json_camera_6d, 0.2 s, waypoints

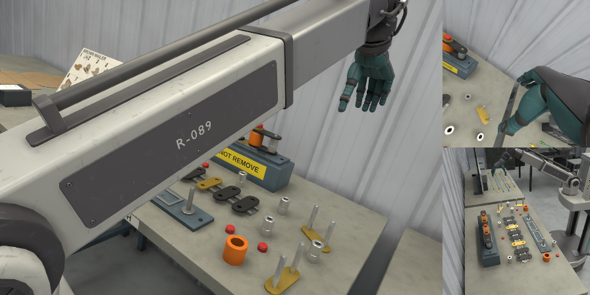R 298 -96 705, -21 92 35, 68 -12 73, 93, tips 15 -10 122, 21 103 119, 4 105 123, -13 105 119, -28 101 98. Base. Camera 1311, 21 -91 -35
{"arm": {"position": [0.298, -0.096, 0.705], "rotation": [-0.708, -0.384, 0.593, 0.676, -0.122, 0.727], "gripper": 0.093, "thumb": [0.015, -0.010, 0.122], "index": [0.021, 0.103, 0.119], "middle": [0.004, 0.105, 0.123], "ring": [-0.013, 0.105, 0.119], "little": [-0.028, 0.101, 0.098]}, "base": [0.000, 0.000, 0.000]}

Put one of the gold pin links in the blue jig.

{"arm": {"position": [0.295, -0.070, 0.715], "rotation": [-0.552, -0.401, 0.731, 0.808, -0.040, 0.588], "gripper": 0.093, "thumb": [0.015, -0.010, 0.122], "index": [0.021, 0.103, 0.119], "middle": [0.004, 0.105, 0.123], "ring": [-0.013, 0.105, 0.119], "little": [-0.028, 0.101, 0.098]}, "base": [0.000, 0.000, 0.000]}
